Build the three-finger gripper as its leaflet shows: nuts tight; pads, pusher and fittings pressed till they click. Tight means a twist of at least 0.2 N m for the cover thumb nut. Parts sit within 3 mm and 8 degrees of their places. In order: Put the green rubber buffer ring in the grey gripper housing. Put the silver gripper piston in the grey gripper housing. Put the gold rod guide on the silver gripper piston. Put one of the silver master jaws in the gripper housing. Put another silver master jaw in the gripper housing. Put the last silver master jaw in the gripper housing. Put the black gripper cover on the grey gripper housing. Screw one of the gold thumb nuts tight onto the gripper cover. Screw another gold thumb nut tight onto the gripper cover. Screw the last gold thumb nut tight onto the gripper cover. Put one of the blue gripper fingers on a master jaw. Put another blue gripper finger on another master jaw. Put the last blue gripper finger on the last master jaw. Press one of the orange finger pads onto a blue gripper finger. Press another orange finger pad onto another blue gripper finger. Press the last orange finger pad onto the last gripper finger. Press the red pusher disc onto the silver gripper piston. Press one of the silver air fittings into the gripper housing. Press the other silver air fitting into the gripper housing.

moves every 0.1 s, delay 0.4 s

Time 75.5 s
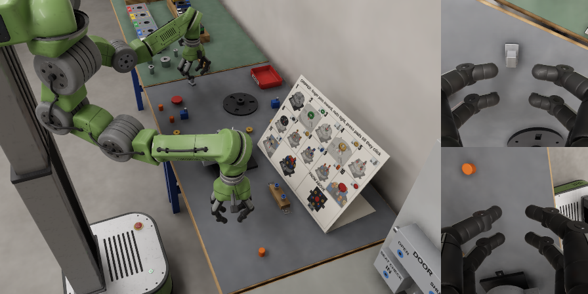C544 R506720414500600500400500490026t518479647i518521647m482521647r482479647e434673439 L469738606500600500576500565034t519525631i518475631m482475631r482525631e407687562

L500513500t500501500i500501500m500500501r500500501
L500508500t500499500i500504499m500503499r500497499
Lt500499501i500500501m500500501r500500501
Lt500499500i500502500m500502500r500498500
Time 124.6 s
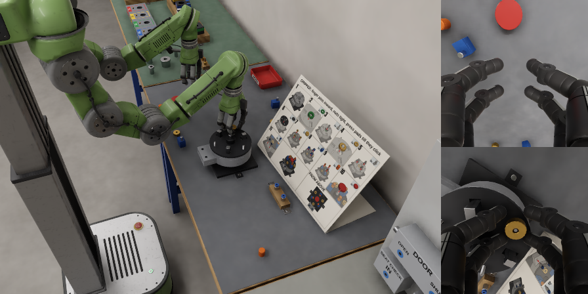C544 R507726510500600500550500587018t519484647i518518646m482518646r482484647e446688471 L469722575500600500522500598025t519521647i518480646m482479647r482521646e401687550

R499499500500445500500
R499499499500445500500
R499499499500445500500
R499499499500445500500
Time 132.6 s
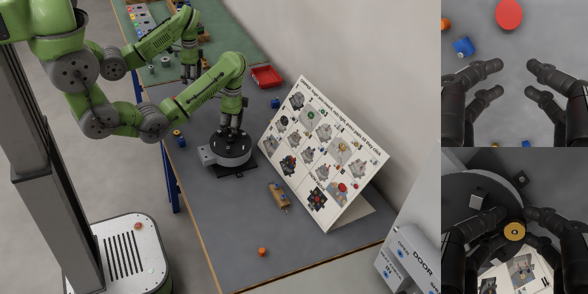C544 R507727510500600500519500598017t518484647i518517646m482517646r482484646e445686470 L469722575500600500522500598025t519521647i518480646m482479647r482521646e401687550

R499500499500445500500
R500500499500445500500
R500500499500445500500
R499500499500445500500
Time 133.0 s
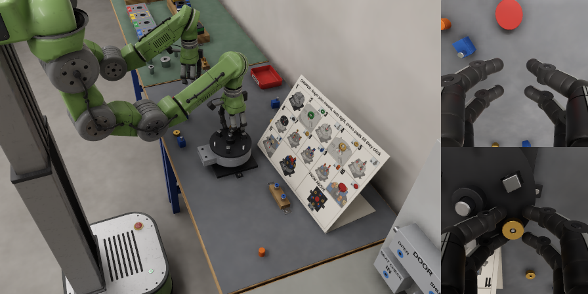C544 R507727511500600500444500583017t518484646i518517646m482517647r482483646e445684470 L469721575500600500522500598025t519521647i518480646m482479647r482521646e401687550

R499500499500445500500
R499499499500445500500
R499499499500445500500
R499499499500445500500
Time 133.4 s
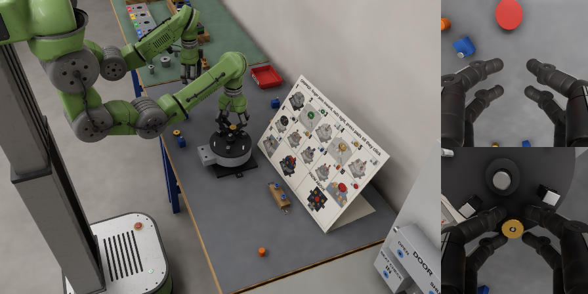C544 R508727511500600500402500518017t518484646i518517646m482517647r482483646e444681469 L469722575500600500522500598025t519521647i518480646m482479647r482521646e401687550

R500500500500445500500
R500500499500447500500
R499500499500458500500
R499500499501472500500
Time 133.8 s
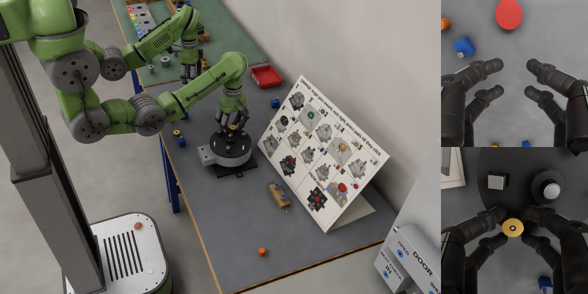C544 R507727511500600500418500442016t518484646i518516646m482516646r482483647e444678469 L469722575500600500522500598025t519521647i518480646m482479647r482521646e401687550

R499500499501486500500
hold
Ri500500501m500502501
hold
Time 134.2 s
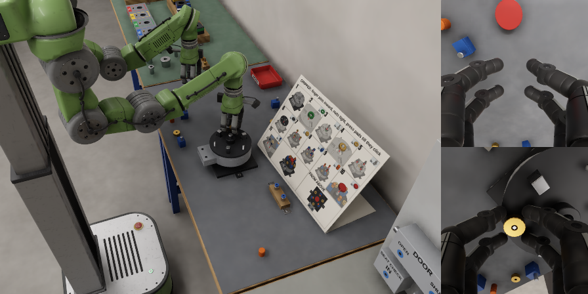C544 R507727511499600499471499404017t518484647i518516646m482516646r482483647e443675469 L469722575500600500522500598025t519521647i518480646m482479647r482521646e401687550

R500500499500499499500t500503500i500499501m500499501r500503500
R500500499500492500500t500505500i500495500m500495500r500505500
R500500499500483500500t500505500i500495500
R499501500500472500500t500505500i500494500m500495500r500505500
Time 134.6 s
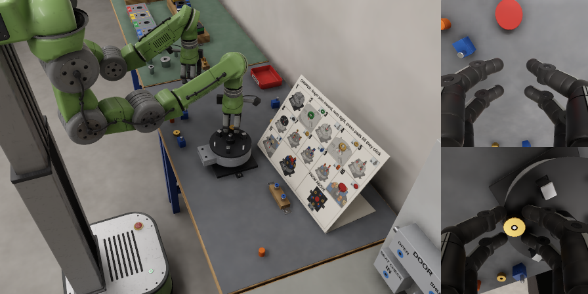C544 R507727511499600500489500401017t518484647i518516646m482516646r482483647e443674469 L469721575501600500522500598025t519521647i518480646m482479647r482521646e401687550

R499500500500462500500t500505500i500495500m500495500r500505500
R498500499500457500500t500505500i500495500m500495500r500505500
R498500499500458500500t500500499i500500499m500495500r500505500
R498500500500464500500t500499500i500501500m500495500r500505500
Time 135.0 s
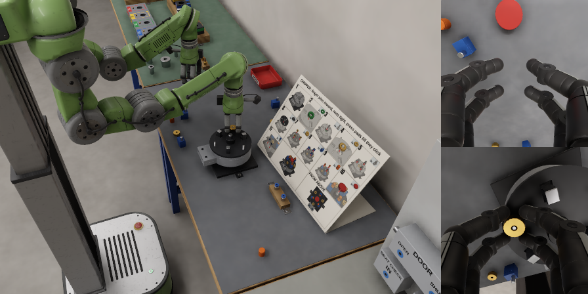C544 R508727511500600500505500400008t518488647i518512647m482512646r482487647e443674469 L469721575501600500522500598025t519521647i518480646m482479647r482521646e401687550

R498500500500472500500t500505498i500492497m500494497r500506497
R498500500500481500500t500511496i500484493m500487493r500513493
R498500499500490500500t500515493i500478489m500481489r500519489
R498499499500506500500t499511495i500482492m500484492r500516492
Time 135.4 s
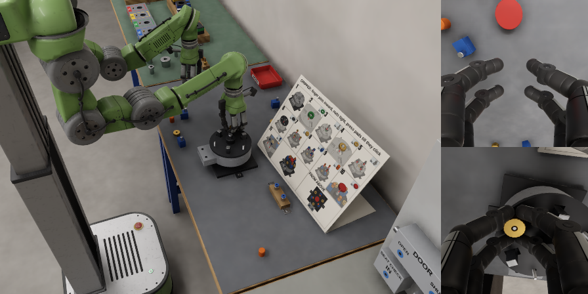C544 R508727511500600499560500420002t519492646i518510647m482507647r482492647e443671469 L469722575500600500522500598025t519521647i518480646m482479647r482521646e401687550

R498499499500522500500t499511495i500481491m500483491r500517491
R498499499501539500500e501495500 Le501501500
R498499499501550500500r500517491
R498499499500555500500i500481491m500482491
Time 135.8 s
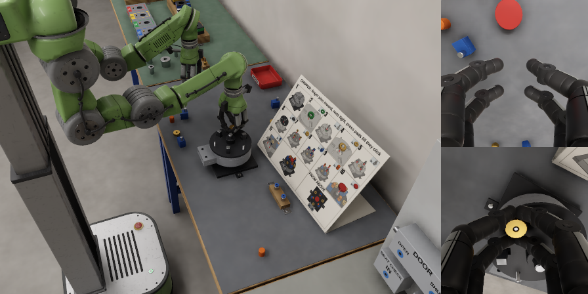C544 R507727511500600499577499436000t519496645i518508646m482505646r482494646e443670469 L469722575500600500522500598025t519521647i518480646m482479647r482521646e401687550

R497499499500557500500r500518491
R497499499500557500500t500512494
R497499499500557500500
R497499499500557500500
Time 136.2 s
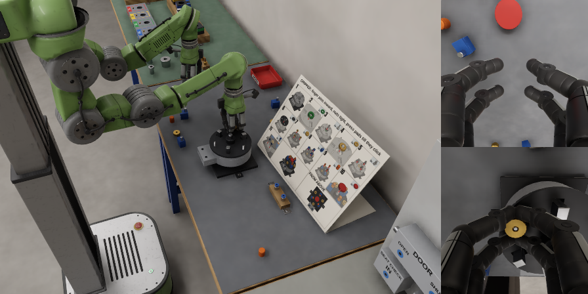C544 R508727511500600500530500405000t519496646i518507646m482505646r482494645e443670468 L469722575500600500522500598025t519521647i518480646m482479647r482521646e401687550

R497500499500557500500
R497500500500557500500
R498499500500557500500
R498499500501556500500
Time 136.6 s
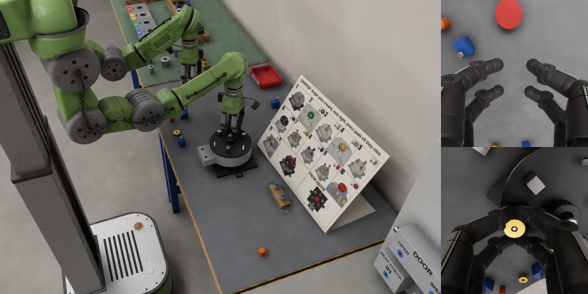C544 R508727511500600500453500412000t519495646i518506646m482505646r482494646e443673469 L469722575500600500522500598025t519521647i518480646m482479647r482521646e401687550

R498499500501556500500
R498500500500557500500
R499499500500557500500
R499499499500556500500m500482490
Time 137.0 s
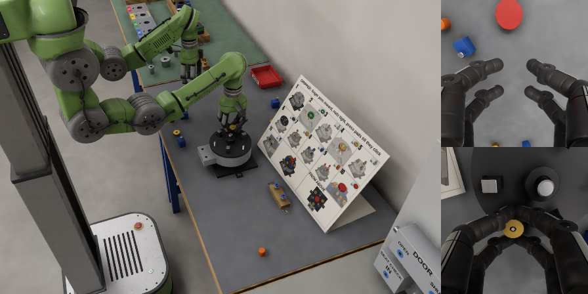C544 R508727510500600500404500471000t519495646i518506646m482505646r482494646e443677469 L469722575501600500522500598025t519521647i518480646m482479647r482521646e401687550

R499499499500555500500
R498499498500556500500
R498499498501556500500
R497500498501556500500
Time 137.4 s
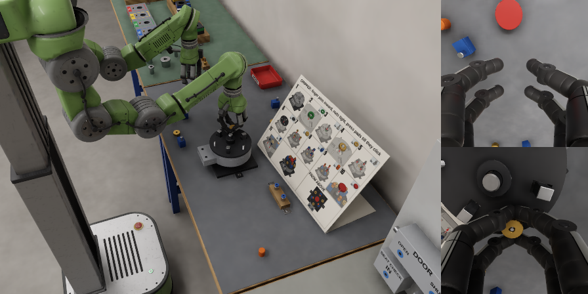C544 R507727511501600500413500549000t519495646i518504646m482505646r482494646e444680469 L469722575501600500522500598025t519521647i518480646m482479647r482521646e401687550

R496500498501555500500
R496500499500555500500
R496500499500556501500
R497500499501556501500
